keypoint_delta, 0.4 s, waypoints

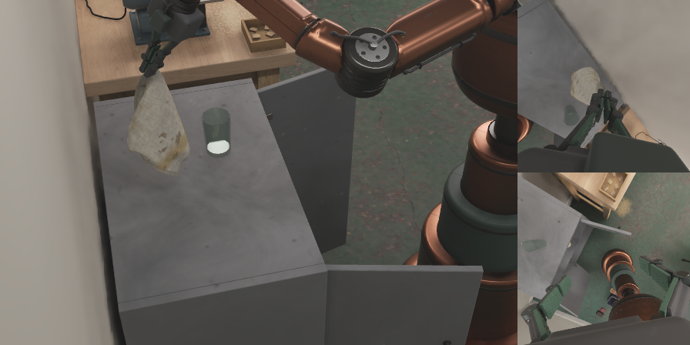R 165 851 1801, 0 100 0, 53 0 85, 138. L -253 916 1367, -46 88 12, -67 -43 61, 3. Camera 2177, -2 67 75, 100 3 0

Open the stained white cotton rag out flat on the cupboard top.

R501500500499500500499500500 L583626443505499516513504512
